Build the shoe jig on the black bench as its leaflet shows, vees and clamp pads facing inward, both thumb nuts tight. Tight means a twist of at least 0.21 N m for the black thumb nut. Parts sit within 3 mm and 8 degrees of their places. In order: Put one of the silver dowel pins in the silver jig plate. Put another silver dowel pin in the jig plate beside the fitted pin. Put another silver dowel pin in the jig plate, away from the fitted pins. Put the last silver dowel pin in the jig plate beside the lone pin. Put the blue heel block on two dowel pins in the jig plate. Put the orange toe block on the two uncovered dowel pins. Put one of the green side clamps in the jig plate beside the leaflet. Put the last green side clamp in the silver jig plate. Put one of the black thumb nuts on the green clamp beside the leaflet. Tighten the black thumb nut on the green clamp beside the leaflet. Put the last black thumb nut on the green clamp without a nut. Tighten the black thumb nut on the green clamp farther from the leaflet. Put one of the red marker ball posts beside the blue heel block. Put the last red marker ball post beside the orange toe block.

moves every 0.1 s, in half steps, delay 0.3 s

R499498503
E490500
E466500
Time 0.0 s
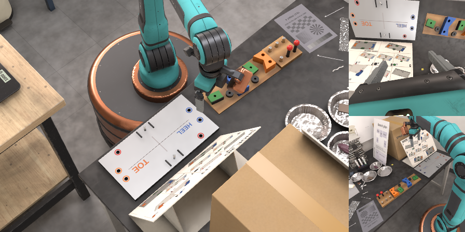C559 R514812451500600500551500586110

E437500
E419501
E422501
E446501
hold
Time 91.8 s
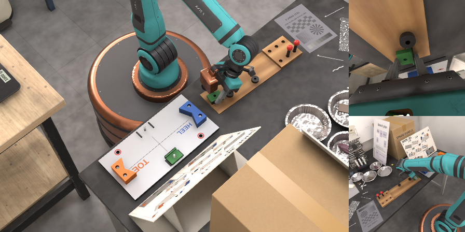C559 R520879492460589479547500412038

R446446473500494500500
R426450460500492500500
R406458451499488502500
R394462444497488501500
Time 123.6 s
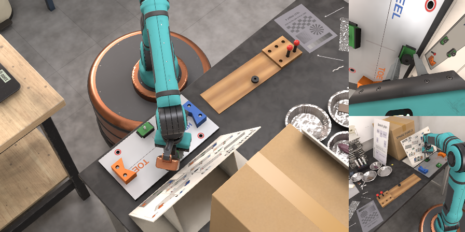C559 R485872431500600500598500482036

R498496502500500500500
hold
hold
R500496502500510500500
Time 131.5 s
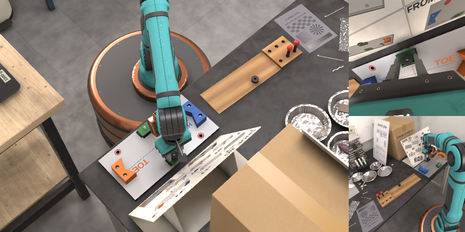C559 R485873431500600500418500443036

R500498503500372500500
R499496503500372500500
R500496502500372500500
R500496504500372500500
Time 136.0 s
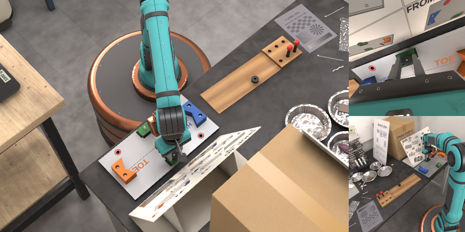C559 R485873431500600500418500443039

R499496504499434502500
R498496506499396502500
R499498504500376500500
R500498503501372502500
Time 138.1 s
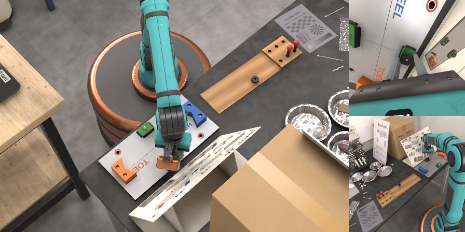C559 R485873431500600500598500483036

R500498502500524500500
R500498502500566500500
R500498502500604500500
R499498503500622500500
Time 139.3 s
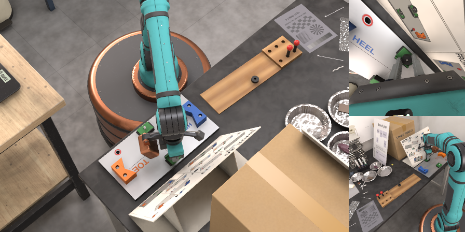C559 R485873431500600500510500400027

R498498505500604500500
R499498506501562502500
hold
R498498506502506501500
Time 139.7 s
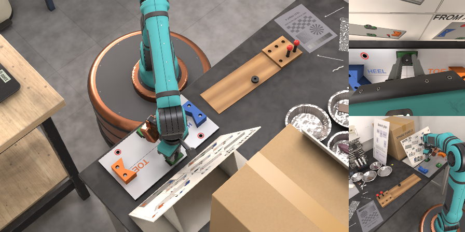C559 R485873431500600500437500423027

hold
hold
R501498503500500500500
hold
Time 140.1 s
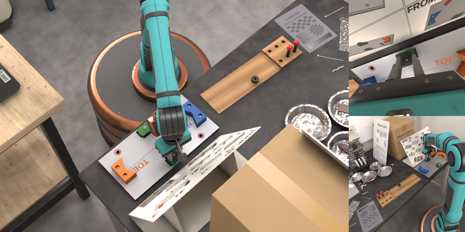C559 R485873431500600500418500443027

hold
hold
R499498502500500500500
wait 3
R501498503500500500515
R501498503500500500509
hold
hold
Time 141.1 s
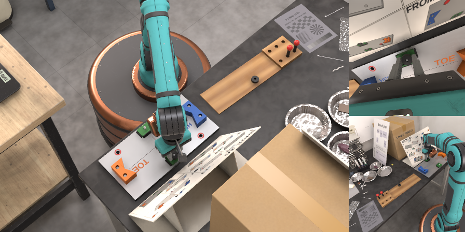C559 R485873431500600500417500444027

R499496502500490500500
R498496503500454500500
R498496506500416500500
R498498506500388500500
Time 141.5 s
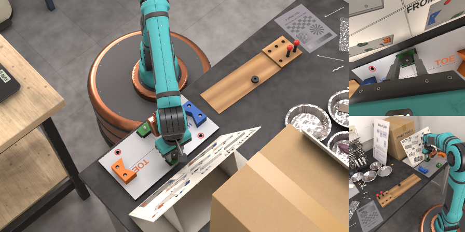C559 R485873431500600500417500444036

R500498506500378500500
R499498503500374500500
R501496502500372500500
R500496502500372500500
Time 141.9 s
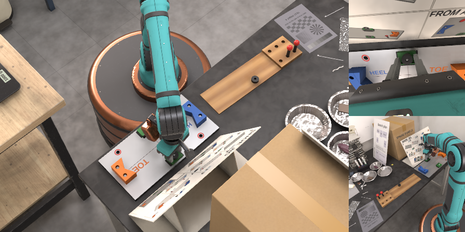C559 R485873431500600500447500415036

R500498502498372500500
R500498502498372500500
R499498502500372500500
R498496503500372500500
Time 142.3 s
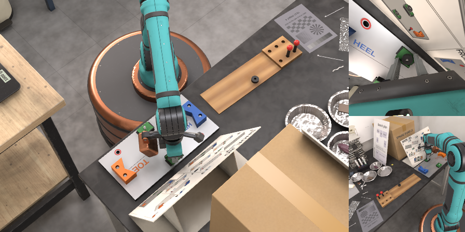C559 R485873431500600501521501402036

R500496503500378500500
R499496503500412500500
R499498503500454500500
hold
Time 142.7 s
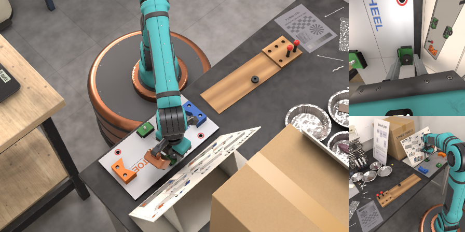C559 R485873431500600501584501446036

hold
hold
R500496502498500500493
hold
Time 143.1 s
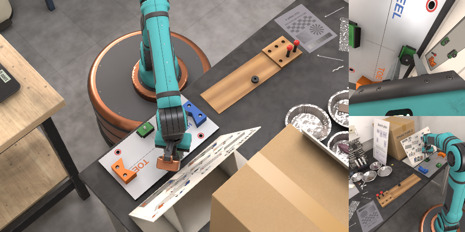C559 R485873431499600501598501483036

R500496502500500500493
hold
R500498502500506498500
R500498502498540500500
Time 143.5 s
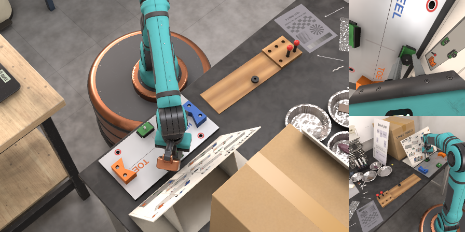C559 R485873431499600500599501483029

R500498502498582500493
R500498502500614500504
R499498503499626498500
R499498503499628498500
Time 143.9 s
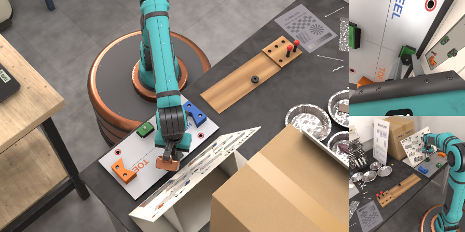C559 R485873431499600500597501476027

R500498503499628499500
R498498503500628500500
R498498504500628500500
R499498504500628500500
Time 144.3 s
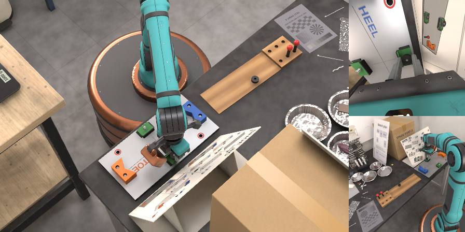C559 R485873431500600500557500418027

R498498504500628500500
R499498504500628500500
R500498504500622500500
R499498506500588500500
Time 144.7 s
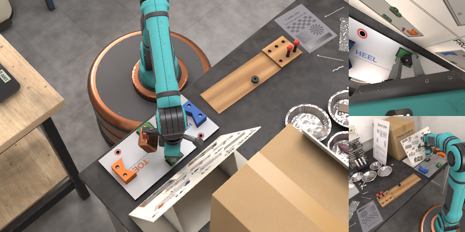C559 R485873431500600500482500402027

R498498504500546500500
hold
hold
hold
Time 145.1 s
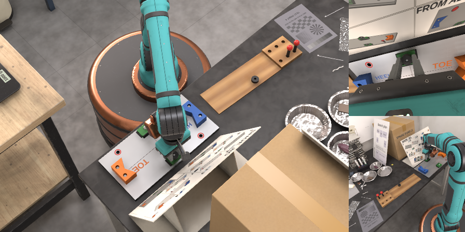C559 R485873431500600500422500438027

R499498502500500500500
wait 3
R501498503500500500515
R501498503500500500509
hold
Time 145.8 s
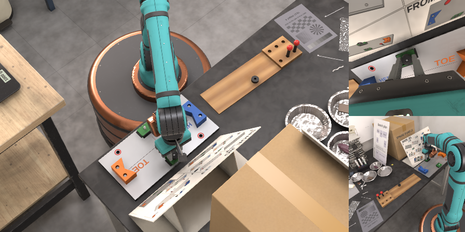C559 R485873431500600499418500443027

hold
R499496502500498500500
R498496503500468500500
R498496506500426500500
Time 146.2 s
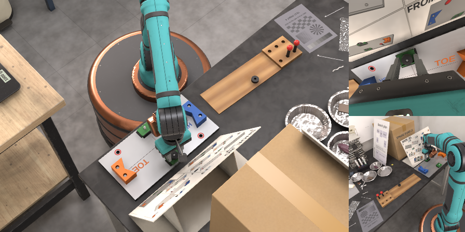C559 R485873431500600500418500443036

R498498506500392500500
R499498504500376500500
R500498503501372502500
R501496502500372500500
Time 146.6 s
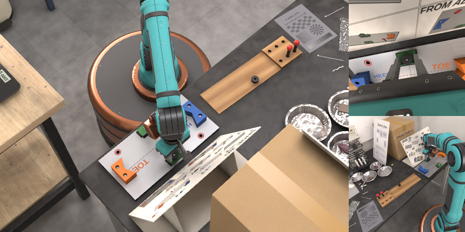C559 R485873431500600500435500424036

R500496502500372500500
R500496502498374500500
R500498502498404500500
R499498502500446500500
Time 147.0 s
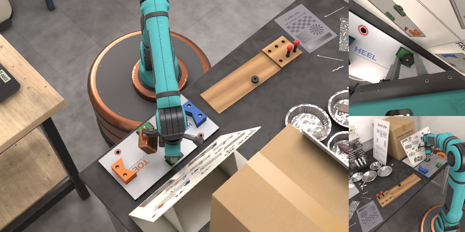C559 R485873431500600500508500400036

hold
R499498502500496500500
hold
hold
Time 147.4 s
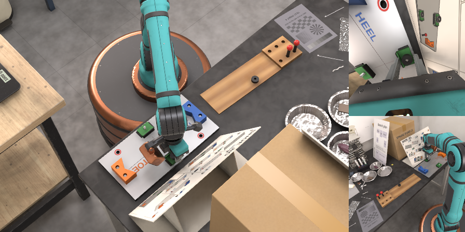C559 R485873431500600500557500418036

R499496504500500500493
hold
R500496503500500500493
hold
R498498503500502500500
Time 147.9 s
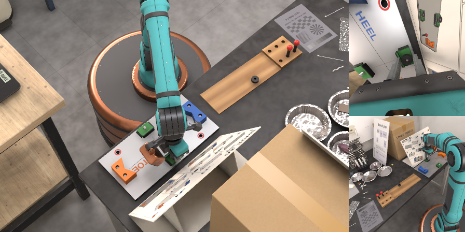C559 R485873431500600500557500418029

R498498503500526500500
R498498503500560500493
R498498503500590500504
R498498504500602500500
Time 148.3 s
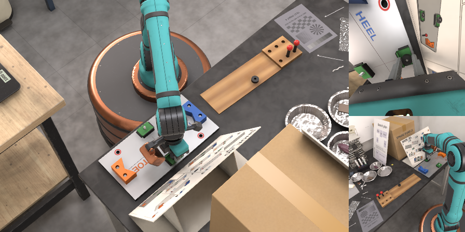C559 R485873431500600500557500418027

R499496504500606500500
R499496504500606500500
R500496504500582500500
R499498504500546500504
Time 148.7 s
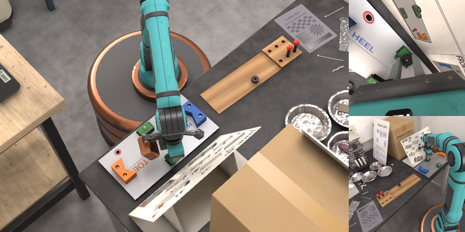C559 R485873431500600500517500402027

hold
hold
hold
hold
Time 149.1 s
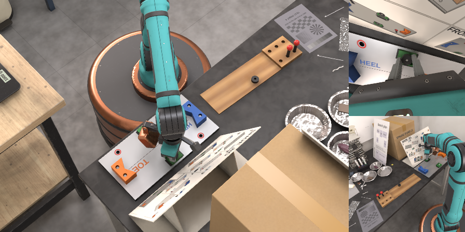C559 R485873431500600499468499405027

hold
R499498503500500500500
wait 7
R499498503500500500514
R499498503500500500510
hold
hold
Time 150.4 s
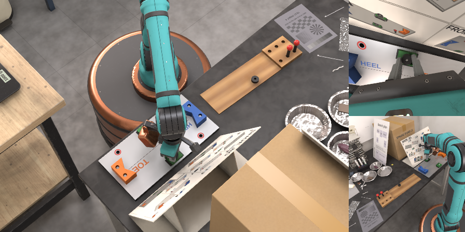C559 R485873431500600499467499406026

R501496502
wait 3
R499484504502504499500
R501470508503502501500
R512456517503496501500
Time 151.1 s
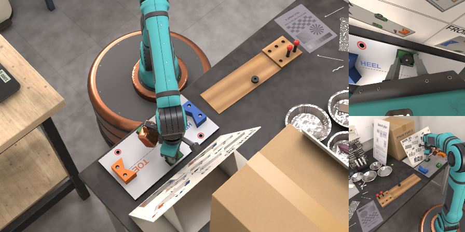C559 R485873431500600499467499406036

R526450531500486500500
R547452549500474500500
R560458567500466500508
R572466578500460500500
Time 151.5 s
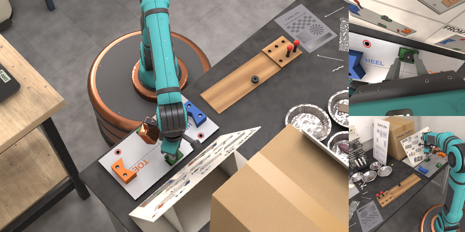C559 R486868432500600501468501405036

R576472584500456498500
R578476585500454498500
R580482585502454498500
R581484585502456500500
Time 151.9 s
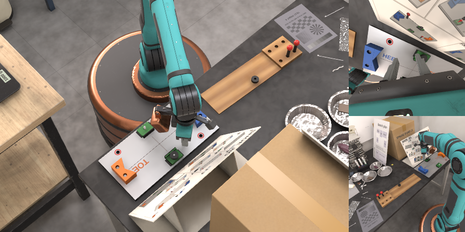C559 R497861443499600500488500401044

R581488587500456500500
R580490587500456498500
R579490586500454498500
R578492587502454499500
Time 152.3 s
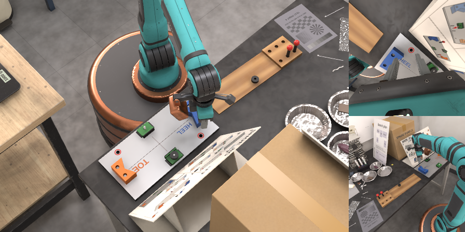C559 R511858458499600500516501401044

R580496587501454498500
R581498586501456498500
R580500586501456498500
R579502587501454498500
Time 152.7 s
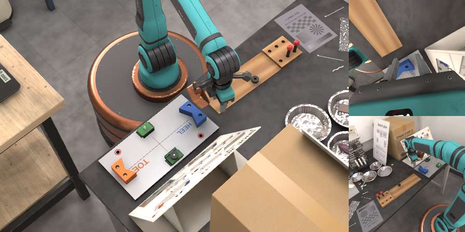C559 R525857473499600500542501409044

R579504586501454498500
R580506585501454498500
R580510585501456499500
R575516580501458499500
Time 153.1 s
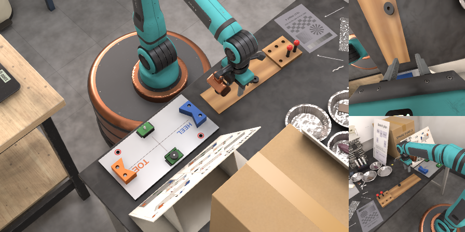C559 R539857488499600500565500424044

R568520574502462499500
R556526561502468499500
R543532546502476499500
R525534527
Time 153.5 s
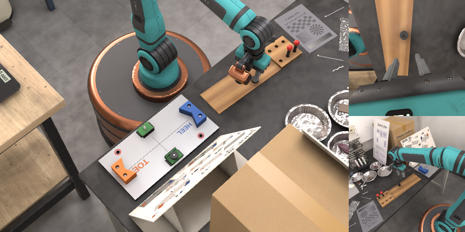C559 R553860502499600500583501444044

R511530512501494497500
R502518504
hold
hold
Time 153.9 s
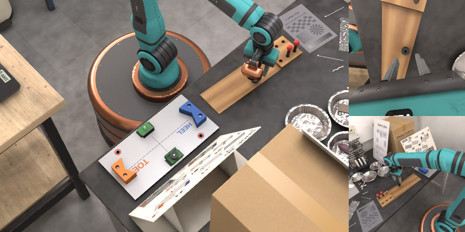C559 R560865510499600500590501456044

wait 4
R499500498
hold
hold
hold
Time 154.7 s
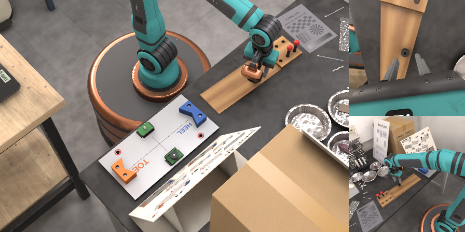C559 R560867510500600500590500456044

hold
R494516505500498500500
R489536510
R491550509500498500500
R494548505500498500500
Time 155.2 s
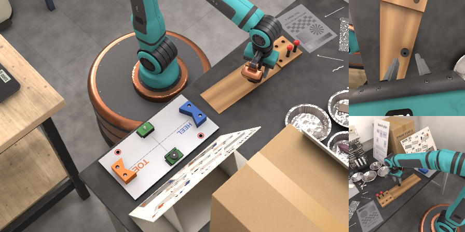C559 R560867510500600500590500456044

R498538501
R498526501
hold
hold
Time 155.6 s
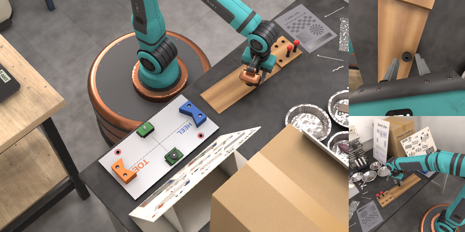C559 R559876511500600500591500458044

hold
R498498501500500500460
R498498501500500500460
R498498501500500500460
R498498501500500500474
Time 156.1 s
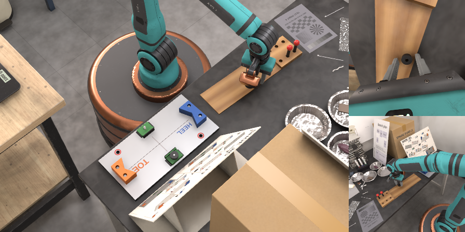C559 R559878511500600500591500458044

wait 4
R499484503
R498468501
R486452493500494500500
R468446484500488500500
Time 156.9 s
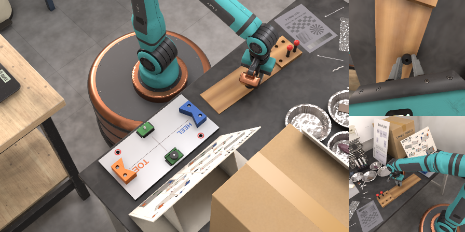C559 R559878511500600501591501458026

R443446471500478500500
R423450461500468500500
R405456453500460500500
R395464448498458501500
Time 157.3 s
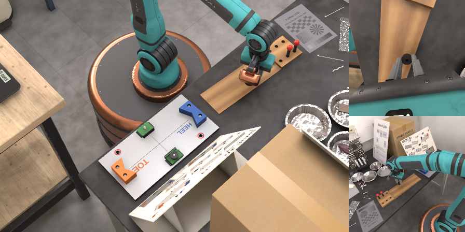C559 R557872510500600501592501461026

R389470444498456500500
R388474444498454500500
R388478443498454502500
R389482443498454502500
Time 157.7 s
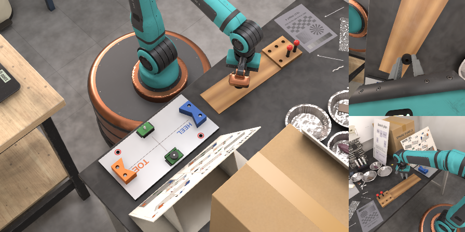C559 R542864502500600501598500481026

R387484443498454502500
R387486443500454502500
R387488445500454502500
R388492444500454502500
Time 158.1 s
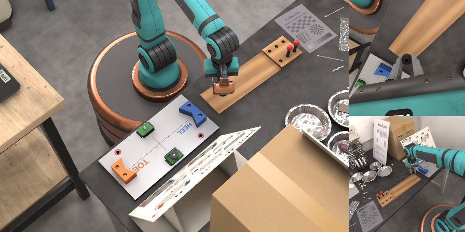C559 R523860492500600501600500509026

R388494444497454501500
R387496443497454501500
R388498442499454502500
R387502443499454502500
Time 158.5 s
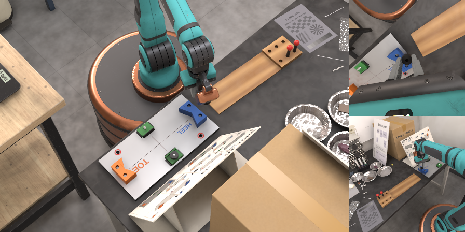C559 R503858482500600501593499537026

R387506442499456502500
R389510445499456502500
R396514448500458503500
R407520454500462503500
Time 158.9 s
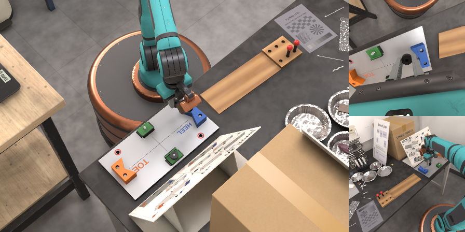C559 R484858472501600501579499561025

R426528464500470503500
R445536474498478501500
R468536486
R487532494498494501500
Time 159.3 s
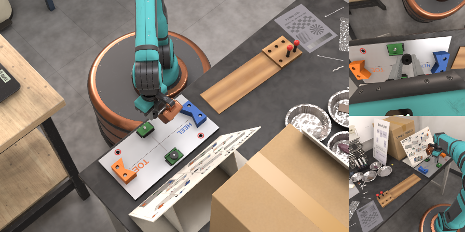C559 R466860462500600501561499579025

R497520499
hold
hold
hold
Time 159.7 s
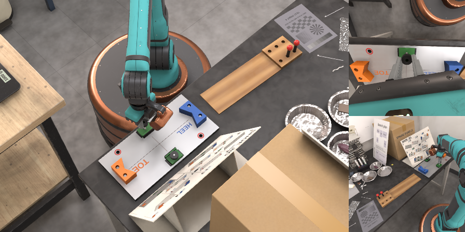C559 R458866459500600500553500585026

R499498503
R499500503
R499502503
R499506503
R499510503
R499512503
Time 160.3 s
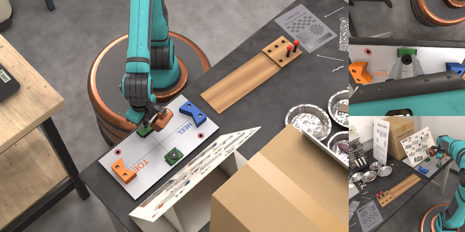C559 R458868459499600500553500585026

R499512503499500498500
R499510503
R499510503
R499508503500500500500
